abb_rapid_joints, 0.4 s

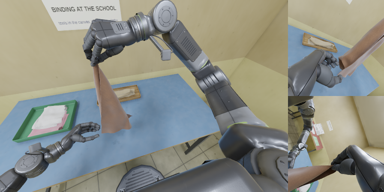R joints 80 30 -45 106 117 -58 -53, 377 43 532, 28 67 -68, -50 71 50, 0, tips 14 44 125, 22 52 126, 4 49 126, -13 47 122, -28 49 109. L joints -8 67 -25 124 132 -13 -5, 333 145 201, -6 -95 -31, -100 6 0, 30, tips 15 -24 124, 21 -69 125, 4 -69 125, -12 -70 122, -28 -72 109. Torso joints 380. Base. Camera 69 -21 673, 66 -19 -72, -27 -96 0
T_ROB_R: MoveAbsJ [80.2,30.1,-45.5,105.8,116.7,-57.9,-52.7], vmax, fine, tool0;
T_ROB_R: g_MoveTo 0.0;
T_ROB_R: Set_thumb [14.4,43.5,125.3];
T_ROB_R: Set_index [22.1,51.9,126.2];
T_ROB_R: Set_middle [3.8,49.0,125.7];
T_ROB_R: Set_ring [-12.7,46.9,121.9];
T_ROB_R: Set_little [-28.1,49.2,109.4];
T_ROB_L: MoveAbsJ [-7.6,67.4,-25.4,123.5,132.2,-13.2,-4.5], vmax, fine, tool0;
T_ROB_L: g_MoveTo 29.8;
T_ROB_L: Set_thumb [15.3,-24.1,124.1];
T_ROB_L: Set_index [21.0,-68.8,125.4];
T_ROB_L: Set_middle [4.2,-69.1,125.1];
T_ROB_L: Set_ring [-12.4,-70.0,121.9];
T_ROB_L: Set_little [-27.9,-71.9,109.1];
Set_torso [379.9];
Set_base [0.0,0.0,0.0];

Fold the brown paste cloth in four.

T_ROB_R: g_MoveTo 0.6;
T_ROB_R: Set_thumb [16.5,61.9,118.6];
T_ROB_R: Set_index [20.1,40.3,122.1];
T_ROB_R: Set_middle [4.4,44.6,123.5];
T_ROB_R: Set_ring [-12.7,47.2,122.0];
T_ROB_R: Set_little [-28.0,49.6,109.4];
T_ROB_L: MoveAbsJ [-0.3,66.6,-35.4,124.1,127.2,-8.6,-0.7], vmax, fine, tool0;
T_ROB_L: g_MoveTo 30.1;
T_ROB_L: Set_thumb [15.4,-23.9,124.2];
T_ROB_L: Set_middle [4.2,-69.3,125.0];
T_ROB_L: Set_little [-27.8,-71.8,109.1];
Set_base [0.0,0.2,0.0];
